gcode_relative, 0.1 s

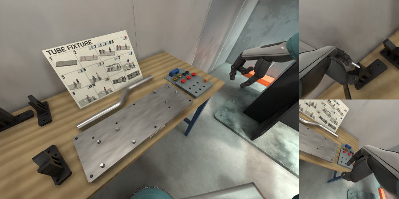R 401 -358 1097, 0 1 -100, 98 18 0, 14, tips 15 26 124, 15 68 126, 6 44 74. L 542 602 967, 0 1 -100, -87 -50 -1, 46, tips 15 -17 124, 24 -77 125, 6 -78 125. Base. Camera 155 -13 1337, 66 -11 -75, -17 -99 0

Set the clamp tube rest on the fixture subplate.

T1 G91 G1 X0.0 Y0.0 Z0.0 A0.0 B0.0 C0.0 S14.3
T2 G91 G1 X0.1 Y-0.1 Z-4.7 A-0.3 B0.0 C0.3 S46.0
